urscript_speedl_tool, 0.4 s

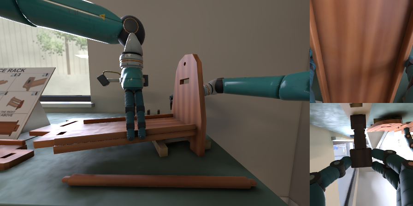R 89 27 506, -97 26 3, -3 0 -100, 29, tips 0 -23 145, 12 23 147, -12 23 147. L -59 85 284, 1 100 2, -26 -2 97, 126, tips 0 76 145, 12 -78 144, -12 -78 144. Base. Head -9 6. Camera 158, 0 10 99, 100 0 0

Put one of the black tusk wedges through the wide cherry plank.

speedl(in_tool([0.002, 0.094, -0.053, -0.23, -0.06, -0.04]), a=5) # right
rq_move(226) # right
set_thumb([0.000, 0.000, 0.000]) # right
set_index([0.000, 0.000, 0.000]) # right
set_middle([0.000, 0.000, 0.000]) # right
speedl(in_tool([0.000, 0.000, 0.000, 0.00, 0.00, 0.00]), a=5) # left
rq_move(9) # left
set_thumb([0.000, 0.000, 0.000]) # left
set_index([0.000, 0.000, 0.000]) # left
set_middle([0.000, 0.000, 0.000]) # left
set_base([0.000, 0.000, 0.000])
set_head([0.00, 0.00])
